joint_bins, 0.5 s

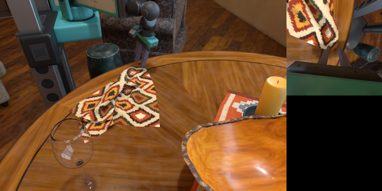R joints 54 90 9 0 -106 -80, 314 -366 29, -17 23 -96, -40 87 29, 36. Torso joints 529. Camera 171 -1328 580, 12 78 -62, 98 -19 -5

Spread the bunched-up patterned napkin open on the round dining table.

139 152 159 126 112 137 71 128
